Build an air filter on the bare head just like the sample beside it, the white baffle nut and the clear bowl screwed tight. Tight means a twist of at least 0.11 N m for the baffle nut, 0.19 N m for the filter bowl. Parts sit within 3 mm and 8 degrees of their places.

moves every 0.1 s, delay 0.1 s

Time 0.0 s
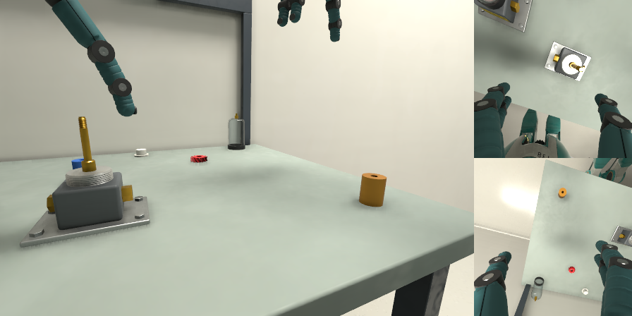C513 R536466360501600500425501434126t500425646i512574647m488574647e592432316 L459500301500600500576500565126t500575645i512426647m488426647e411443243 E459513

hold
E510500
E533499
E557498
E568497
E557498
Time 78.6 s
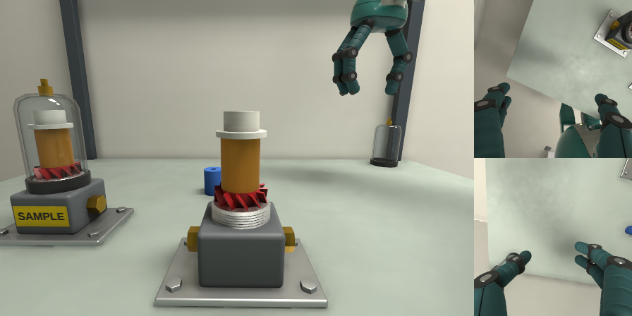C512 R563492354500600499402500482067t500458645i512541646m488542646e612445301 L425496265500600500592500540126t500575645i512426647m488426647e374444210 E476512

R538506541501518500500
R538508541501517499500
R537509541501514499500
R535509539501511499500
R529509531501507499500
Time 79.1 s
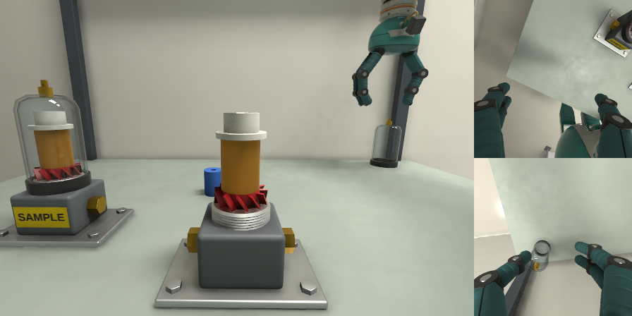C512 R583496376500600499401500512067t500458645i512541646m488542646e607446305 L425497265500600500592500540126t500575645i512426647m488426647e374444210 E476512

R520509522501504499500
R510505513
R503502505
hold
hold
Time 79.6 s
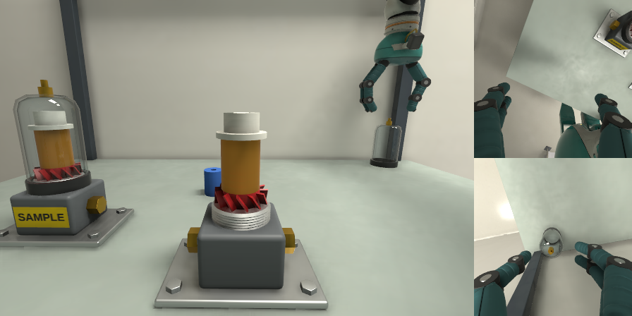C512 R591499384500600500402500518067t500458645i512541646m488542646e601449311 L425497265500600500592500540126t500575645i512426647m488426647e374444210 E476512

R502507504
R504515507
R504524506
R502528503500500501500
R500527501
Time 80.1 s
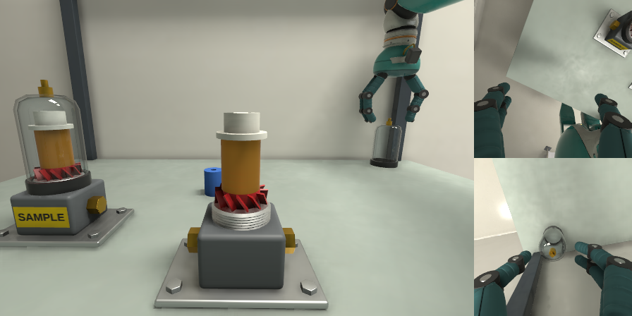C512 R593507386500600500402501517067t500458645i512541646m488542646e600451312 L425497265500600500592500540126t500575645i512426647m488426647e374444210 E476512

R500524500
R500518500
R500513500
R500506500
hold
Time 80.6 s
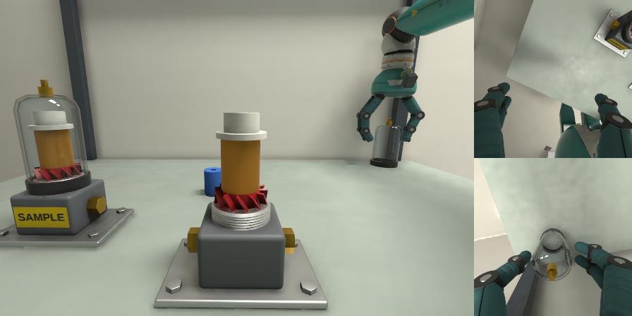C512 R592517386500600500402500517067t500458645i512541646m488542646e601455313 L425497265500600500592500540126t500575645i512426647m488426647e374444210 E476512

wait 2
R500500500t500505500i500495500m500495500
hold
Rt500505500i500495500m500495500
Rt500505500i500495500m500495500
Rt500505500i500495500m500495500
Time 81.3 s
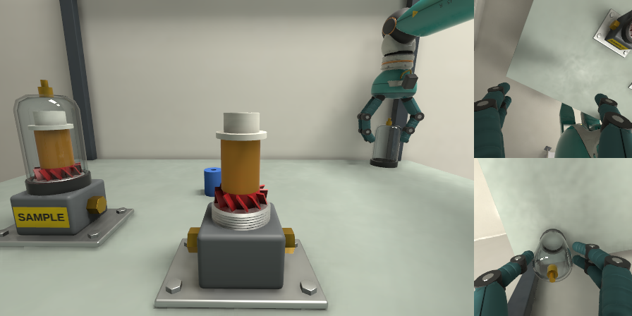C512 R592517386500600500402500517058t500462645i512537646m488538646e602455312 L425497265500600500592500540126t500575645i512426647m488426647e374444210 E476512

Rt500505500i500495500m500495500
Rt500505500i500495500m500495500
Rt500499500i500495500m500499500
Rt500508498i500494499m500494499
Rt500518495i500488497m500487497
R500499500t500526492i500483495m500482495
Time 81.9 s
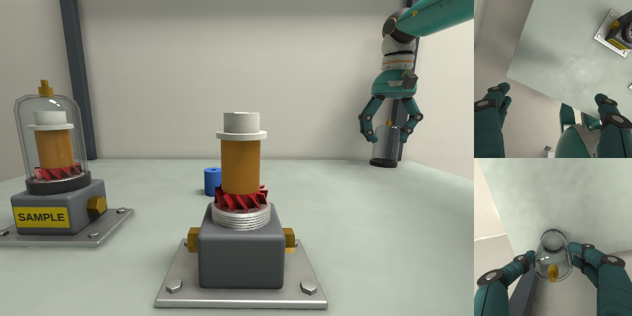C512 R593517386500600500402500517049t500466645i512531647m488532646e602455312 L425497265500600500592500540126t500575645i512426647m488426647e374444210 E476512

R500498500t500524493m500482496
R497491497t500524493i500482496m500481496
R493480493500499500500
R486472485500496500500
R477468476500492500500
